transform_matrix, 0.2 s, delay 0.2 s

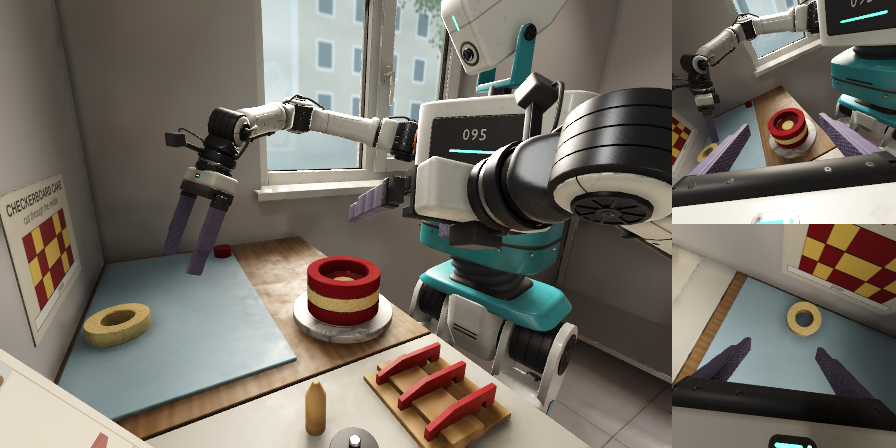R 635 -272 991, 42 4 -91, 9 -100 0, 120. L 419 60 1102, -34 -86 -38, -88 43 -19, 128. Base. Camera 752 323 1209, -61 -75 -26, -78 62 2
right matrix: 0.902 0.095 0.421 0.635 0.085 -0.996 0.042 -0.272 0.423 -0.002 -0.906 0.991; gripper: 0.120
left matrix: -0.326 -0.883 -0.339 0.419 -0.274 0.431 -0.860 0.060 0.905 -0.188 -0.382 1.102; gripper: 0.128
base: 0.000 0.000 0.000

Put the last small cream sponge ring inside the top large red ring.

right matrix: 0.895 -0.078 0.440 0.717 -0.069 -0.997 -0.035 -0.307 0.441 0.001 -0.898 0.954
left matrix: -0.326 -0.883 -0.339 0.419 -0.273 0.431 -0.860 0.060 0.905 -0.187 -0.381 1.102
